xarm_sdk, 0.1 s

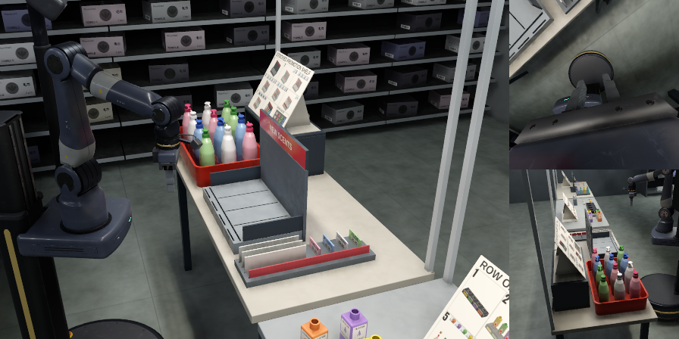R 387 -111 1116, -1 0 -100, 11 -99 0, 34. Base. Camera 743 -1438 1799, -8 90 -43, 100 8 -1
arm.set_servo_cartesian([387.0, -111.3, 1116.1, -179.9, 0.5, 6.3])
arm.set_gripper_position(259)
base.move(0.0, 0.0, 0.0)

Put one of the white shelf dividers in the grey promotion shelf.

arm.set_servo_cartesian([429.0, -94.5, 1088.8, -179.9, 0.0, 8.8])
arm.set_gripper_position(159)
